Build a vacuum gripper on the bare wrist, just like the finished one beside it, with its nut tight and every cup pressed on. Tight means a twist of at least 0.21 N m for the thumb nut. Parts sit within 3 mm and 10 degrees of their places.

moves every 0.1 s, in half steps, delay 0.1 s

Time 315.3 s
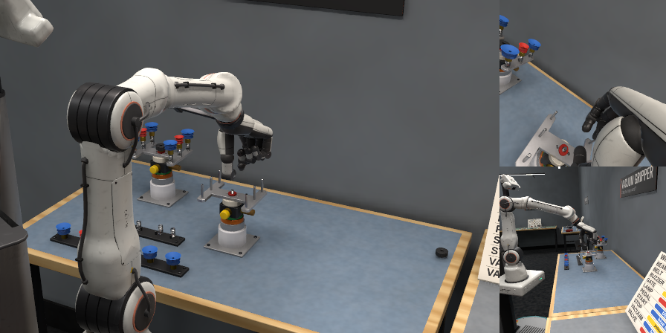C524 R494680644500600502547498588015t524541655i525593657m509561605r486557594l470555584e440600518

R554470508496516501500
R545476504498514500500
R533482500500512500500
R518492499
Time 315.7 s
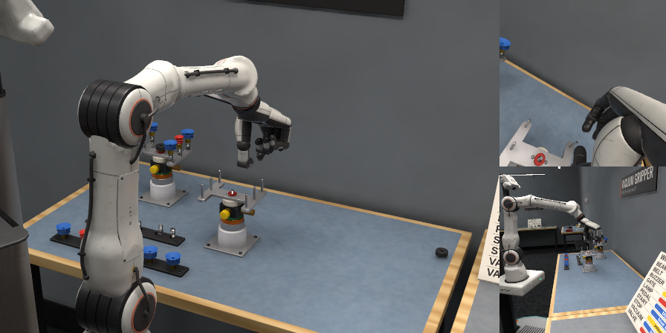C524 R503676645499600500556500583015t524541655i525593657m509561605r486557594l470555584e442600522

hold
R500498498
hold
Ri499500500
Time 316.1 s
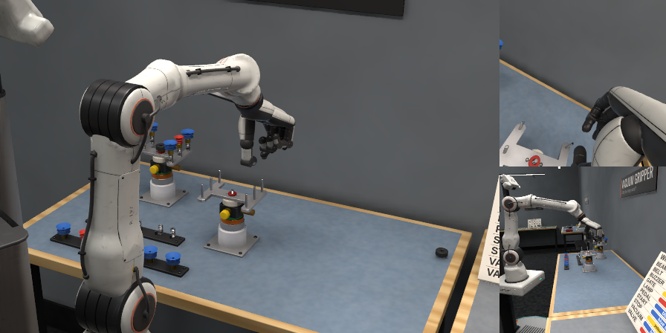C524 R505675645500600500557500582015t524541655i525593657m509561605r486557594l470555584e443600523

Rt500496505i499504506m500500506
Rt500481517i497523518m499502527
Rt501461522i505542521m497531559
Rt499456514i508544511m496577562
Rt499466503i508525501m501572539
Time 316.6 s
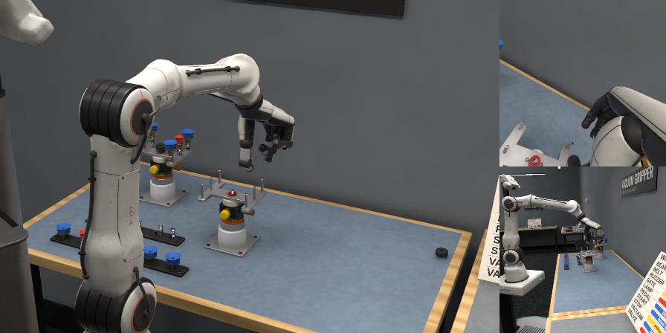C524 R505675645500600500557500582071t525511676i525629679m506577654r486557594l470555584e443600523

Rt497483498i506509498m503546510
Rt498492498i503506498m503522500
Ri502504499
Rt500498500i501502500
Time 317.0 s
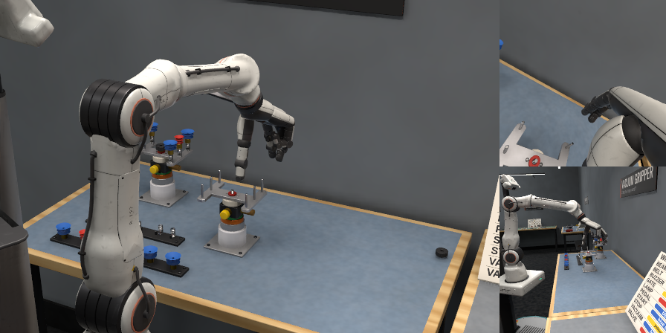C524 R505675645500600500557500582136t522486675i533647677m508645678r486557594l470555584e443600523

Ri500501500
hold
hold
hold
R521504494500502500500t500502501i500497501m500497500
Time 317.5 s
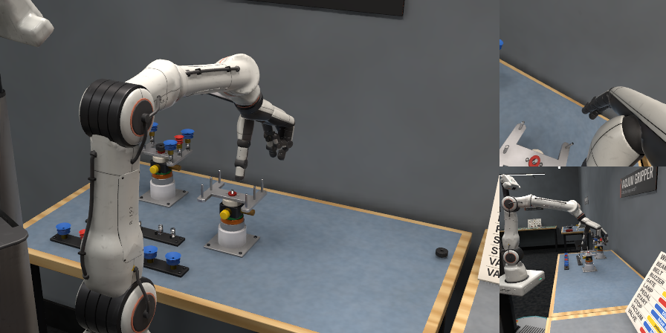C524 R505675645500600500557500582136t522485675i533649677m509649678r486557594l470555584e443600523

R547508489t500507501i500493501
R575514488500504500500t500508501i500492501m500494500
R597518486500508500500i500492500m500492500
R605518486500508500500t500509500m500489500
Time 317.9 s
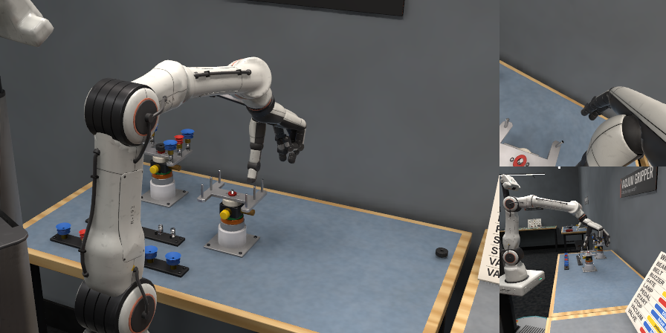C524 R517678643500600500559500581130t522491676i533641678m508644678r486557594l470555584e447601528

R605516484500508500500t499508500i500493500m500493500
R607518482502508498500i501494500m500494500
R607520482502508498500t500505499i501493500m501493500
R605522484502506498500t500510500i500490500m501488500
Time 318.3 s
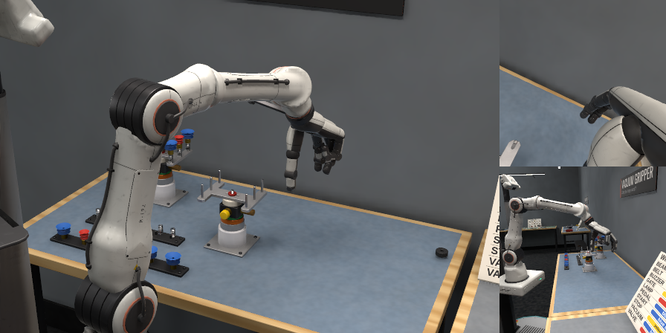C524 R540682640499600500564501577112t521500676i534632678m508634678r486557594l470555584e457604535

R605520486502506498500t500504500i500498500m500499500r500500499
R607518484502508498500t500507500i500496500m500498500r500501496l500501497
R607516484502508498500t500502500i500496500m500496500r500501500l500500501
R603518483501508496500t500508500i500489500m500488500
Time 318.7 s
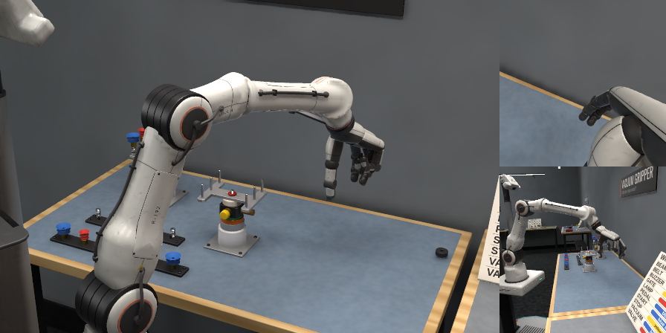C524 R563687637498600500567501574097t521508677i534626678m509628678r486557591l470556583e471611542

R605520482501508496500t500511500i500487500m500488500r500500502
R603524483502508498500t500511500i500488500m500488500
R601528483502508498500t500510500i500488500m500488500
R585532488501506496500t500509500i500490500m500488500
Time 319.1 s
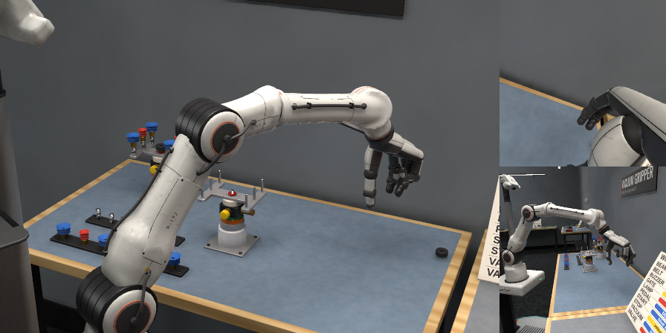C524 R584691634498600500571501571073t522519677i534612678m509614678r486557594l470555585e481618546

R570534491501506496500t500509500i500495500m500495500
R556536494t500498500i500499500m499500500
R548538495500504498500t500502500i500497500m500498500r500500499l501500498
R544540496i500499500m500498500r500499500l501500500
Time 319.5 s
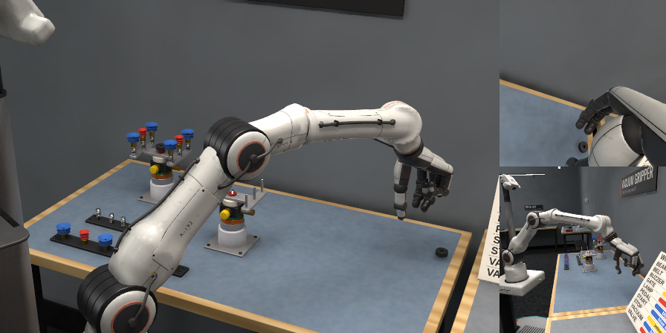C524 R601700631499600500574501568057t521526677i534603678m509605678r486557594l470555585e495630550

R544540498502502498500t500502500m500499500
R544542496502504498500t500506499i500498499m500498499r500500498l500500498
R542544494t500501500i500499500m500499500r500501500l500501500
R542544494502502498500t500504499i500498500m500498500r500501499l500500499
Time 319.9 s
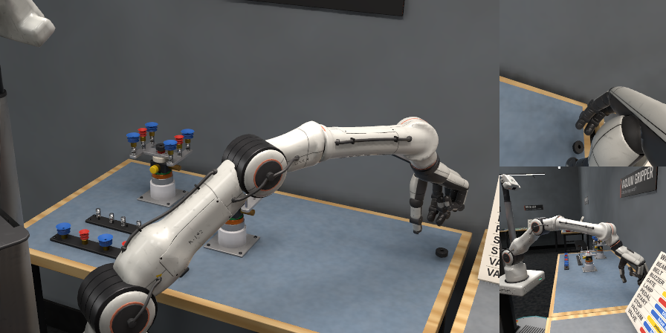C524 R611710631499600499575501566050t522530676i534601677m509602677r486557592l470555583e502640552

R542542494502504498500t500505499i500498500m500498500r500500496l500501496
R533534494t499500500i500501500m500501500r500500501l500500501
R522522496t500498501
R510508498t500497501r500500503l500500503
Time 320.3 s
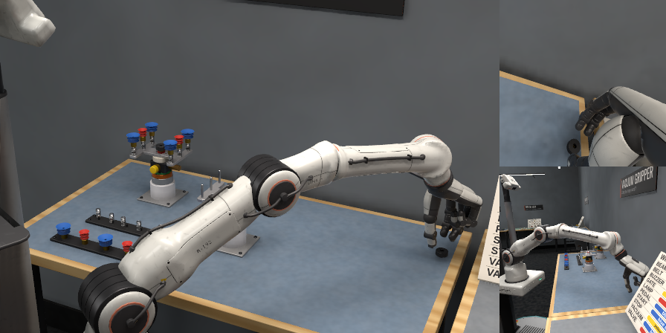C524 R619718630499600500576501565047t521533676i534600678m509601677r486557592l470556583e508649553

Rr500500501l500500501
hold
hold
hold
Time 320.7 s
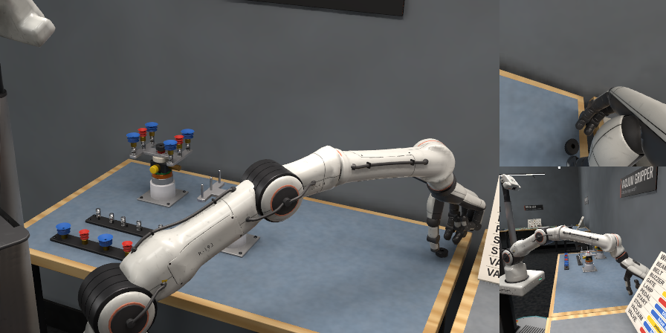C524 R620719629499600500576500565050t521531677i534601678m509603678r486557594l470556585e508650553

hold
R498496500
hold
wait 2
R498502498t500502500
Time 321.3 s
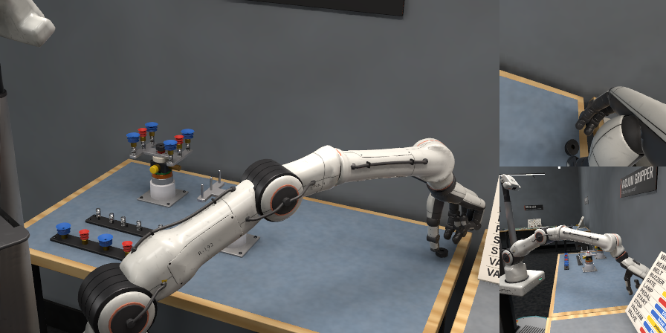C524 R620719630500600500576500565050t521531677i534601678m509603678r486557594l470556585e508650554

R498508498t500506499i500499500m500498500r500500497l501500497
R498514498t500503500i500497500m500496500r500500501l501500500
R497516496t500503500i500499500m500499500r500500499l500500499
R497516496t500500501i500499500m500499500r500500502l500500501
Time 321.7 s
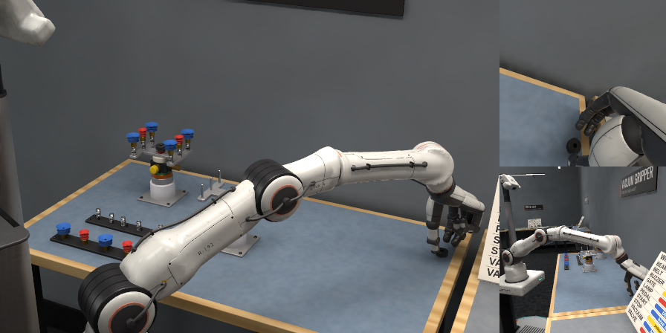C524 R620722630500600500576500565044t521535676i534599678m509600678r486557593l470556584e508650554

R498514498t500501500
R498512498t500505499i500497500m500497500r500500498l500500498
R498512498t500501499i500501500m500501500r499500500l500500501
R500508498t500498500i500499500m500499500r500500501
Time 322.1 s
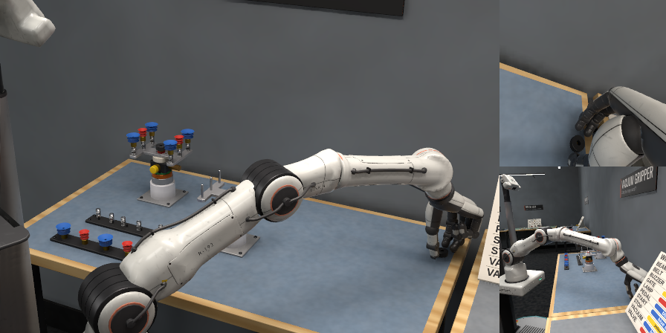C524 R620725629500600500576500565039t522538676i534598678m509599678r486557592l470556583e508650554

R500506498
R500502498
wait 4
R498502498
hold
hold
Rt500503500i500496500m500496500
hold
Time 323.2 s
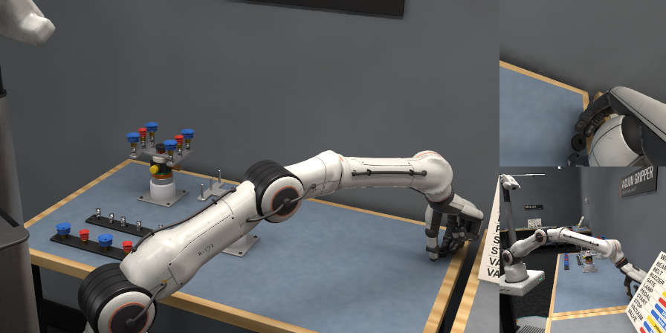C524 R620726629500600500576500565041t522535676i534598678m509598678r486557594l470556585e508650554

Rt500504500i500496500m500496500
Rt500504500i500496500m500496500
Rt500504500i500496500m500496500
Rt500505500i500496500m500496500
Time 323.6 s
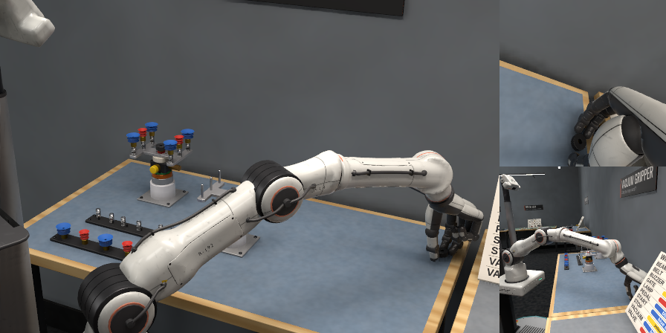C524 R620726629499600500576501565034t522537677i534592678m509592678r486557594l470556585e508650554

Rt500505500i500496500m500496500
Rt500506499i500496500m500496500
Rt500506499i500496500m500496500
Rt500506499i500496500m500496500
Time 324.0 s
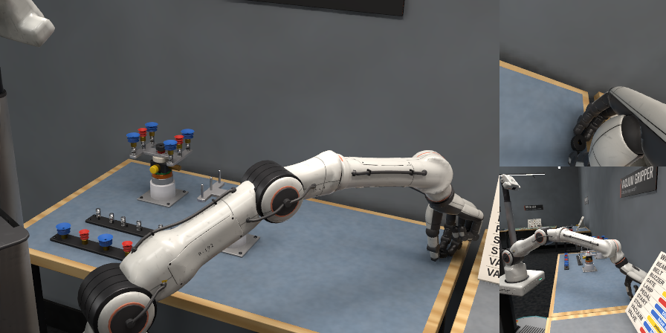C524 R620726629499600500576501565025t522540677i534587678m509587678r486557594l470556585e508650554

Rt499500500i500495500m500496500
Rt500502500i500499500m500500499r500500499
R498498498t500507499i499498499m500499499r500500497l500500498
R498494498t501512497i499497498m500497498r500500496l501500496
